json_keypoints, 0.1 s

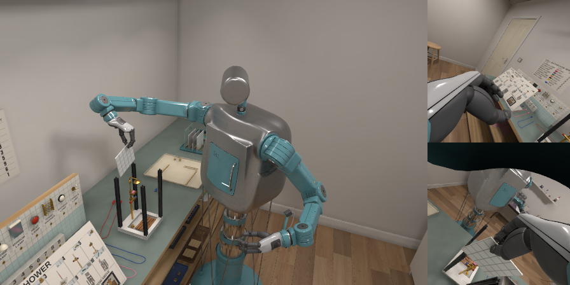R 417 -335 431, -5 4 -100, -55 83 6, 0, tips 16 40 124, 22 53 125, 4 54 125. L 268 315 281, 36 -89 -26, -93 -38 0, 31, tips 15 -23 125, 21 -70 125, 4 -70 125. Base. Camera 935 902 1125, -57 -68 -46, -78 62 6
{"right": {"points": [423.0, -339.2, 550.3, 422.5, -343.3, 430.0, 411.5, -326.7, 431.1], "thumb": [16.3, 39.8, 124.1], "index": [21.9, 53.2, 125.4], "middle": [4.4, 54.2, 125.0]}, "left": {"points": [224.4, 422.5, 312.3, 244.3, 305.5, 281.2, 291.8, 324.8, 281.2], "thumb": [15.4, -23.3, 124.7], "index": [20.9, -69.7, 125.2], "middle": [4.3, -69.5, 125.2]}, "base": [0.0, 0.0, 0.000]}

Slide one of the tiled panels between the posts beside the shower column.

{"right": {"points": [422.9, -339.2, 550.6, 422.5, -343.3, 430.2, 411.5, -326.6, 431.4], "thumb": [17.6, 52.9, 119.1], "index": [20.5, 44.2, 121.9], "middle": [4.5, 50.6, 123.3]}, "left": {"points": [224.4, 422.5, 312.2, 244.3, 305.5, 281.2, 291.7, 324.8, 281.1], "thumb": [15.6, -23.3, 124.7], "middle": [4.3, -69.3, 124.8]}, "base": [-0.1, -0.1, 0.000]}
